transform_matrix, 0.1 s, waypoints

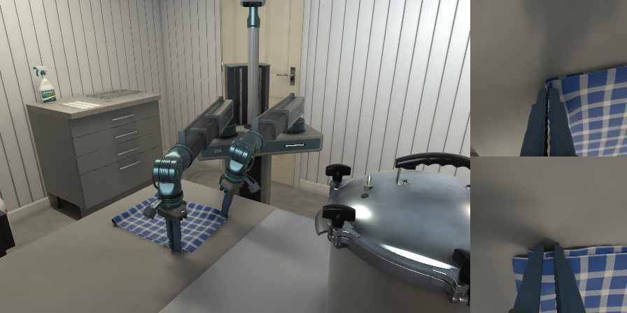R 703 -418 16, -1 1 -100, -75 -67 0, 12. L 557 -248 26, -19 -20 -96, 71 -70 1, 2. Camera 1536 -403 597, -92 18 -35, 20 98 -1
right matrix: 0.666 -0.746 -0.009 0.703 -0.746 -0.666 0.008 -0.418 -0.012 0.002 -1.000 0.016; gripper: 0.012
left matrix: 0.676 0.711 -0.195 0.557 0.681 -0.704 -0.204 -0.248 -0.282 0.005 -0.959 0.026; gripper: 0.002

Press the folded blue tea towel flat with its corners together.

right matrix: 0.665 -0.746 0.024 0.703 -0.746 -0.666 -0.022 -0.418 0.032 -0.003 -0.999 0.017
left matrix: 0.675 0.710 -0.200 0.557 0.681 -0.704 -0.201 -0.248 -0.284 -0.001 -0.959 0.027; gripper: 0.000
